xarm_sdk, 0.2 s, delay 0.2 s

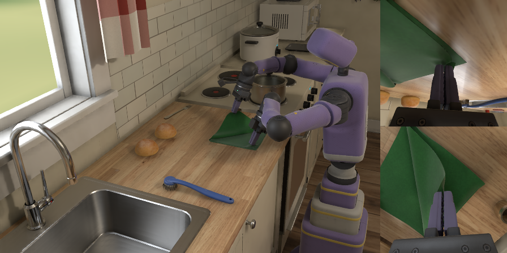R 449 91 94, 27 26 -93, 69 -72 0, 1. L 331 205 24, 30 31 -90, -70 71 1, 1. Camera -70 1493 759, 42 -79 -44, -90 -44 -5
right.set_servo_cartesian([448.8, 91.1, 94.4, -179.8, -21.9, 43.8])
right.set_gripper_position(18)
left.set_servo_cartesian([330.8, 205.1, 23.7, 179.3, 25.6, -135.9])
left.set_gripper_position(12)

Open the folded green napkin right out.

right.set_servo_cartesian([448.8, 91.1, 94.5, -179.8, -21.9, 43.8])
right.set_gripper_position(0)
left.set_servo_cartesian([333.4, 202.9, 50.3, 179.4, 25.7, -135.9])
left.set_gripper_position(0)
